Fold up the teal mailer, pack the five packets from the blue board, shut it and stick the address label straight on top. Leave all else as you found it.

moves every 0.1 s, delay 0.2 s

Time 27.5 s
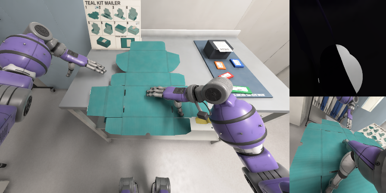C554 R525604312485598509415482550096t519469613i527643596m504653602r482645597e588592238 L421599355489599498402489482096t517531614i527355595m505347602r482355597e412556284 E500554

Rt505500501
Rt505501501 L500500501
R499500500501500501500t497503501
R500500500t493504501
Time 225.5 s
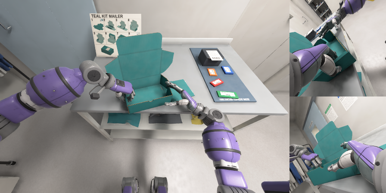C554 R529608324402521504495463593096t530521628i524630610m504637616r481627611e567602228 L476612326493600505403495478005t516461622i523441624m506441623r490457558e400562272 E500554

Lt497501501i501502500m500500501r500500499
Lt499502501i501502500r500501501
Lt501501501i500501500m500501500r500501502
L500501500500499500500t501501500m500499500r500501503
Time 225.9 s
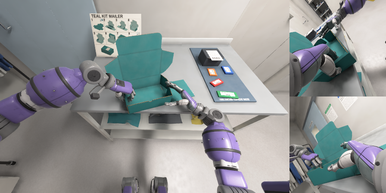C554 R529608324402521504495463593096t530521628i524630610m504637616r481627612e567602228 L476612326493600505403495478011t513465623i524439625m506439624r490457556e400562272 E500554

L500501500500492500500t501501500r500501504
L500502501500487500500r500501504
L500504501500490500500r500501503
L500506500500495500500i500500501r500501502
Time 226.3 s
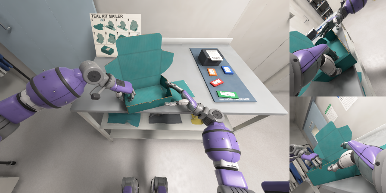C554 R529608324402521504495463593096t530521628i524630610m504637616r481627612e567602228 L476612326493600505405495471014t514468624i523439625m506438624r490459560e400562271 E500554

L500507500r500500502
L499508499t501499500r500500503
L499509499
L499510499t501499500
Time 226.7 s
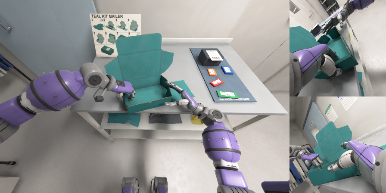C554 R529608324402521504495463593096t530521628i524630610m504637616r481627612e567602229 L477612326493600505407495464016t514469624i524438626m506437625r490459560e400563271 E500554

L499510499
L499510499r500501505
L498510498m500500501
hold
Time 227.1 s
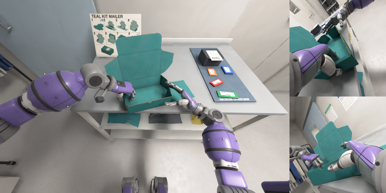C554 R529608324402521504495463593096t530521628i524630610m504637616r481627611e567602229 L477613327493600506407495464017t514470624i524438626m506437625r490459559e400564271 E500554

hold
hold
hold
hold
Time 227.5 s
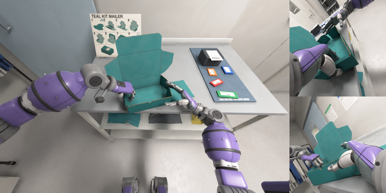C554 R529608324402521504495462593096t530521628i524630610m504637616r481627611e567602229 L477613326492600506407495464018t514470624i524438626m506437626r490459559e400563271 E500554

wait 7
L497507498t501494499i500502499m500502499
L496505498t502482495i499508497m500508497r500500504
L495503498498501500500t504469487i498515494m499515493r500500502
L496502499t506460480i497519492m499519490r500499499
L497500499i498514494m499514493r500499498
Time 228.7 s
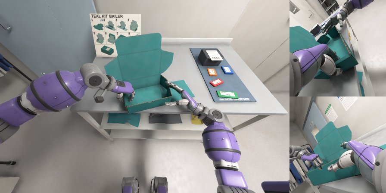C554 R529607324402521504495462593096t530521628i524630610m504637616r481627611e567602228 L476613326492600506407494465009t515467624i523443624m506442624r490458560e399563270 E500554

L499499500t506461479
L500498500r500500498
L500497500
Lt505463480i497512495r500500498
